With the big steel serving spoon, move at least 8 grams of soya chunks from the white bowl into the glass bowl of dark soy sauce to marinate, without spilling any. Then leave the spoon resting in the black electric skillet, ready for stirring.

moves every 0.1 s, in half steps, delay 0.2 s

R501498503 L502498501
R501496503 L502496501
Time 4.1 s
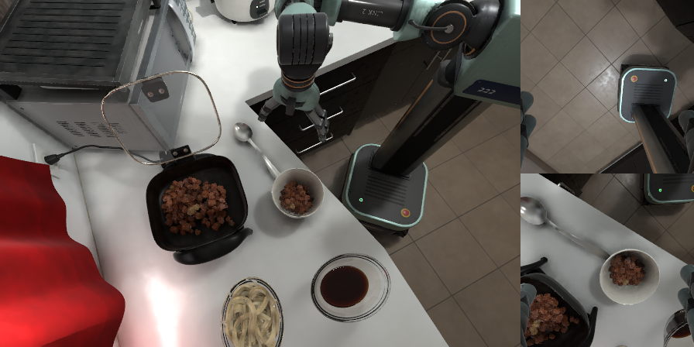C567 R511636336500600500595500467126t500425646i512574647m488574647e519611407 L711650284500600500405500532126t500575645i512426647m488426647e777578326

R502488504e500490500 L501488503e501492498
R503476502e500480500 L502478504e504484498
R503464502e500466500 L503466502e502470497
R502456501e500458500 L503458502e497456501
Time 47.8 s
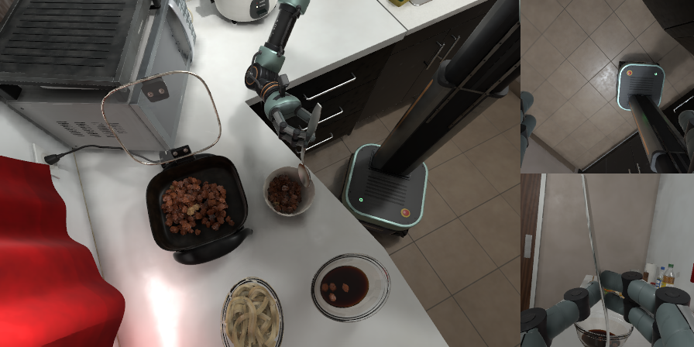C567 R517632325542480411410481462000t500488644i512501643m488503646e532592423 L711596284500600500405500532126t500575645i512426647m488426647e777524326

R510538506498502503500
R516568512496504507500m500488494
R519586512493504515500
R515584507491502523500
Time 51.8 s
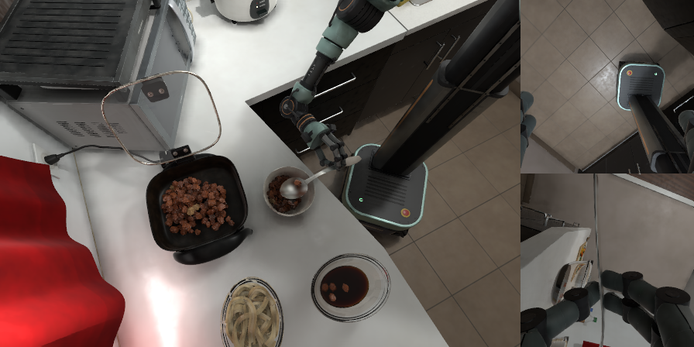C567 R548681329550497414530407521000t500488644i512502644m488502645e559625418 L711596285500600500405500532126t500575645i512426647m488426647e777524326

R534478441502506501500
R533480438502506501500
R535486439
R534490441500504500500
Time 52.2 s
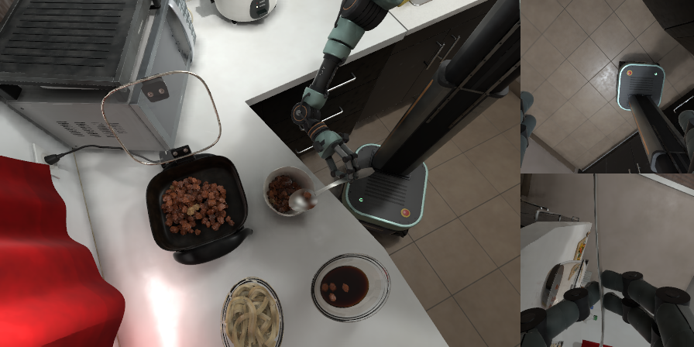C567 R555676317546498411531407519000t500488644i512502644m488502645e562627419 L711596284500600500405500532126t500575645i512426647m488426647e777524326

R535492439502504501500
R533492438502504501500
R533492438502504501500
R533492438
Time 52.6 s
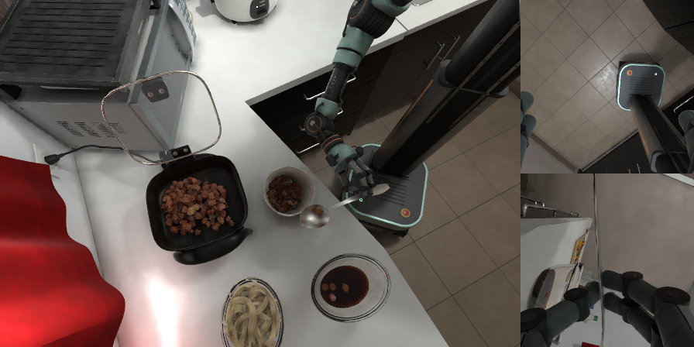C567 R562675304544499410532407517000t500488644i512502644m488502645e568632414 L711596284500600500405500532126t500575645i512426647m488426647e777524326

R534494441503502499500
R535492439503504499500i500482489m500492496
R535494439
R534496441502502501500
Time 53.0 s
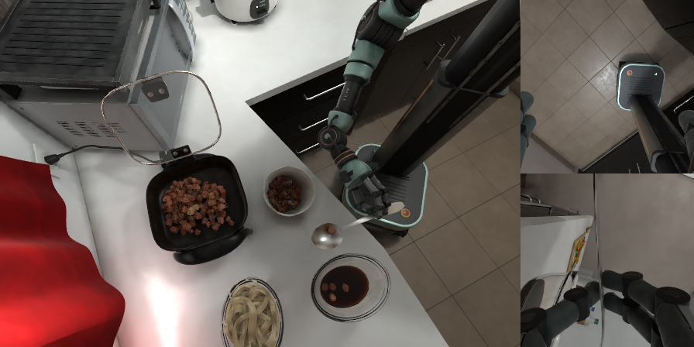C567 R568674291542500409532406515000t500488644i512502644m488502645e575636406 L711596284500600500405500532126t500575645i512426647m488426647e777524326

R532500440502502501500
R533504438502504501500
R533508438
R533512443503502499500
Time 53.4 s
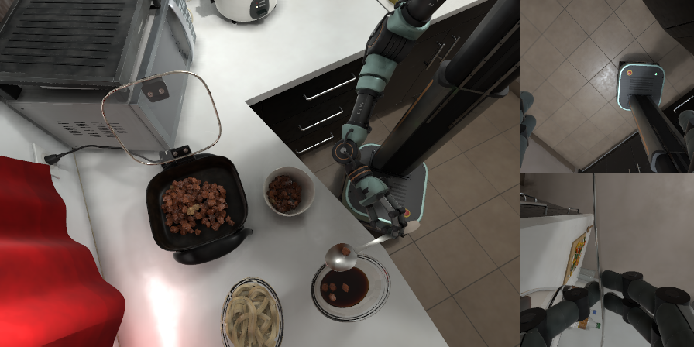C567 R575674278540501408532406513000t500488644i512502643m488502645e582640396 L711596284500600500405500532126t500575645i512426647m488426647e777524326

R529508450505502496500
R524502461505502491500
R517488476506502483500
R508478491509500475500
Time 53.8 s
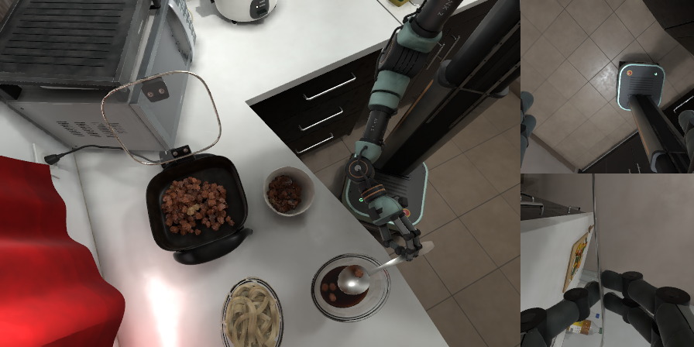C567 R582676266538502408531405511000t500488644i512502643m488502645e587641386 L711596284500600500405500532126t500575645i512426647m488426647e777524326

R500470500510500469500 L500498504
R496468502511500467500
R492466502512500465500
R487462502510498464500
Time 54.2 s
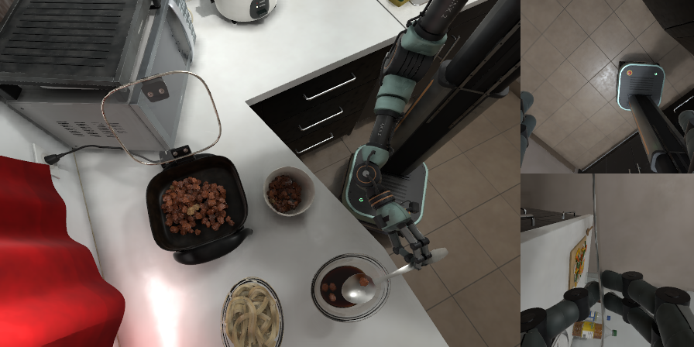C567 R584672263538501407513401504000t500488644i512502643m488502645e588641387 L711596284500600500405500532126t500575645i512426647m488426647e777524326

R482462506508494465500
R479460508507492462500
R474460508507492462500
R471460505509492463500
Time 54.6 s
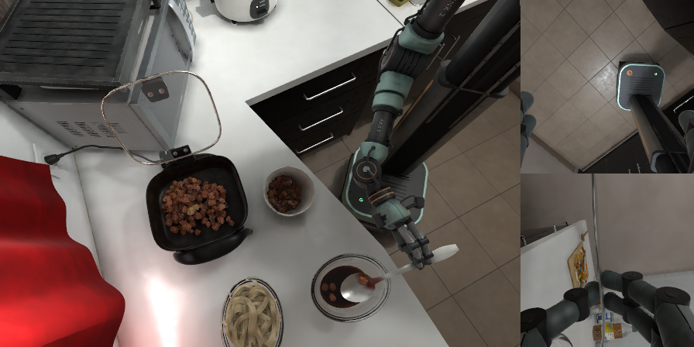C567 R581664264540498408487401497000t500488644i512502643m488502645e584641388 L711596284500600500405500532126t500575645i512426647m488426647e777524326

R466462505507492462500
R462466505507492462500
R460470504507492462500
R458468503507492462500
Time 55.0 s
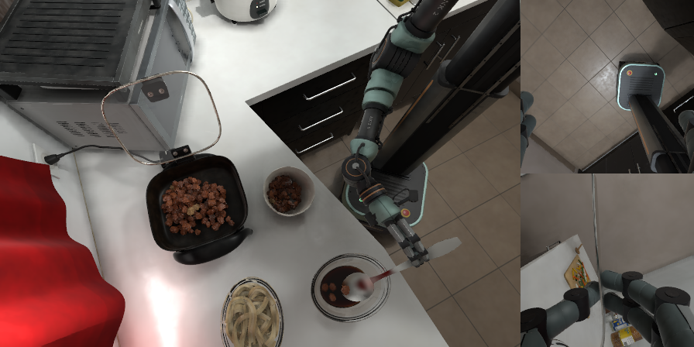C567 R575657264544492410461408489000t500488644i512502643m488502645e577639388 L711596284500600500405500532126t500575645i512426647m488426647e777524326

R458470503505494461500
R457474502504494463500
R455478501503496462500
R452480501505496461500
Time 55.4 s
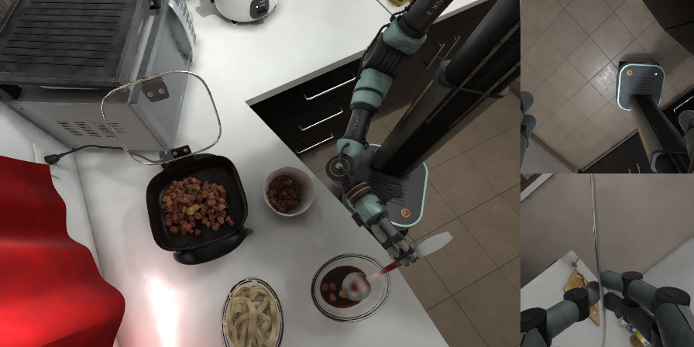C567 R566651264545484412438423482000t500488644i512502643m488502645e571637385 L711596284500600500405500532126t500575645i512426647m488426647e777524326

R452484501505494461500
R452488498505494461500
R450490497504496460500
R450492497504498460500
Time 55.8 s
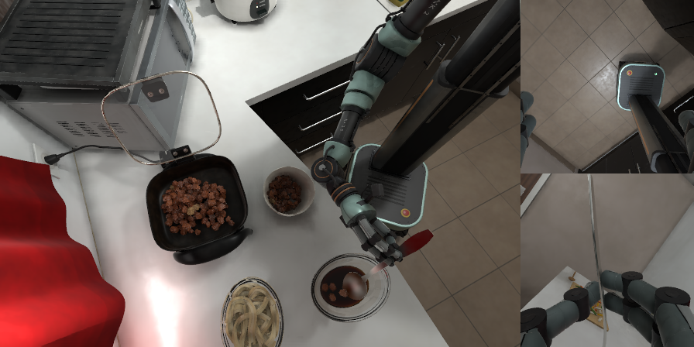C567 R557647264543475413421443477000t500488644i512501643m488503645e566635381 L711596284500600500405500532126t500575645i512426647m488426647e777524326

R451494500503498462500
R451498500503498462500
R449500499504498460500
R450504497504498460500
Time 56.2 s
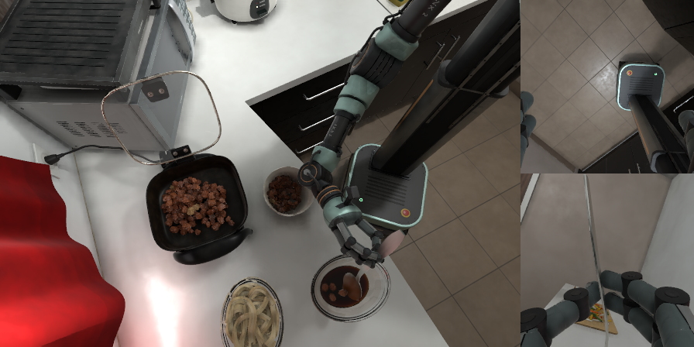C567 R546646263537467413409468473000t500488644i512501643m488503645e563633375 L711596284500600500405500532126t500575645i512426647m488426647e777524326

R452506494506498459500
R453508492508498460500
R454510491510498461500
R455510489510500464500
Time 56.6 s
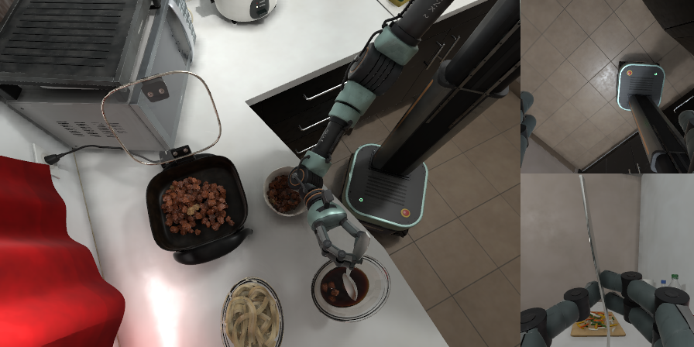C567 R536647262528461412404497471000t500488644i512501643m488504645e560630368 L711596284500600500405500532126t500575645i512426647m488426647e777524326

R460512489512500465500
R464512490511500467500
R474510493507500476500
R484506495505500484500
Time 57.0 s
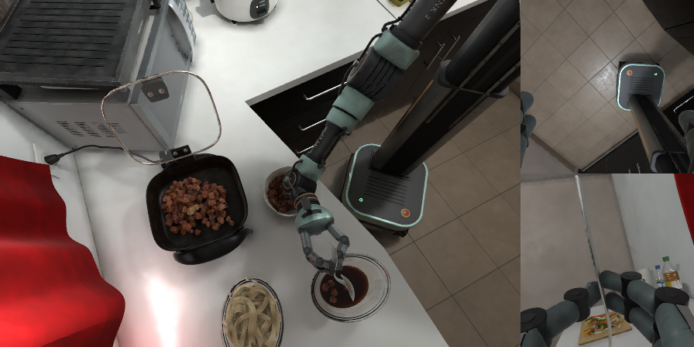C567 R526650259519462410407523471000t500488644i512501643m488504646e558627361 L711596284500600500405500532126t500575645i512426647m488426647e777524326

R494502499
Rm500489495
R501496503500500500500
hold
